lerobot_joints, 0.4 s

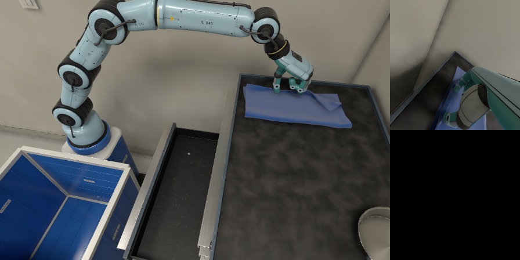R joints 84 31 5 61 -3 46 5, 346 -856 988, 0 -1 -100, 4 -100 1, 37, tips 18 18 148, 18 94 149, 7 52 89, -12 48 79, -26 46 71. Camera -335 -696 1529, 62 17 -76, 22 -98 -4
{"j1.pos": 84.3, "j2.pos": 30.6, "j3.pos": 4.9, "j4.pos": 61.2, "j5.pos": -3.1, "j6.pos": 45.7, "j7.pos": 4.7, "grip.pos": 33, "thumb_x.pos": 17.8, "thumb_y.pos": 18.0, "thumb_z.pos": 148.3, "index_x.pos": 18.0, "index_y.pos": 93.9, "index_z.pos": 149.2, "middle_x.pos": 7.5, "middle_y.pos": 51.9, "middle_z.pos": 88.6, "ring_x.pos": -12.0, "ring_y.pos": 48.2, "ring_z.pos": 78.9, "little_x.pos": -25.7, "little_y.pos": 46.2, "little_z.pos": 70.8}

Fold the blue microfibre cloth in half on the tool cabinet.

{"j1.pos": 84.0, "j2.pos": 30.6, "j3.pos": 4.9, "j4.pos": 61.2, "j5.pos": -3.2, "j6.pos": 45.6, "j7.pos": 5.0, "grip.pos": 33, "thumb_x.pos": 17.8, "thumb_y.pos": 17.2, "thumb_z.pos": 148.3, "index_x.pos": 17.9, "index_y.pos": 94.2, "index_z.pos": 148.9, "middle_x.pos": 7.5, "middle_y.pos": 51.9, "middle_z.pos": 88.7, "ring_x.pos": -12.1, "ring_y.pos": 47.8, "ring_z.pos": 78.9, "little_x.pos": -25.4, "little_y.pos": 46.1, "little_z.pos": 70.9}
